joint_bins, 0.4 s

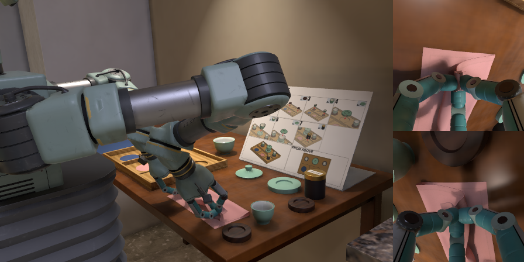R joints 99 26 -125 134 -164 91 139, 453 -119 28, 52 0 -85, -60 71 -37, 0, tips 0 -6 142, 4 3 142, -5 0 142. L joints 92 20 -114 127 -164 100 130, 468 61 27, 52 0 -85, 60 71 37, 1, tips 0 8 144, 7 -5 143, -7 -4 143. Torso joints 305. Base. Camera -22 -787 442, 53 81 -24, 83 -56 -7

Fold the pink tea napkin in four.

128 128 128 128 128 128 128 51 128 128 128 128 128 128 128 128 128 132 128 135 119 140 123 119 50 128 128 128 128 128 128 128 128 128 128 128 128 128
